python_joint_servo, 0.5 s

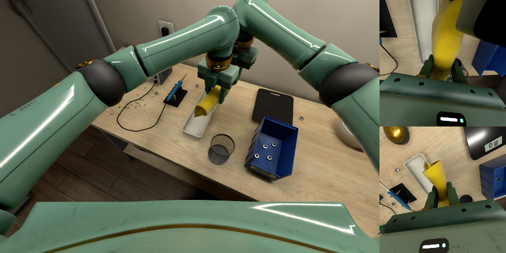R joints 79 21 -66 69 118 -132 -51, 558 -159 174, -4 -4 -100, -60 -80 6, 22. L joints 80 -6 -73 67 115 -121 74, 468 -88 173, -5 -7 -100, -59 -80 9, 41. Torso joints 404. Base. Head 0 58. Camera 114 0 547, 53 0 -85, 0 -100 0
right.servo_j([1.372, 0.360, -1.149, 1.210, 2.052, -2.306, -0.890])
right.gripper.move(0.022)
left.servo_j([1.398, -0.101, -1.275, 1.164, 2.006, -2.108, 1.289])
left.gripper.move(0.041)
torso.move(0.404)
base.move(0.000, 0.000, 0.000)
head.move(-0.001, 1.012)

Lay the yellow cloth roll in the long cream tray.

right.servo_j([1.276, 0.271, -1.049, 1.073, 1.825, -2.240, -1.224])
right.gripper.move(0.018)
left.servo_j([1.344, -0.152, -1.307, 1.068, 1.872, -1.989, 1.372])
left.gripper.move(0.037)
base.move(0.000, 0.000, 0.001)
head.move(0.002, 1.012)
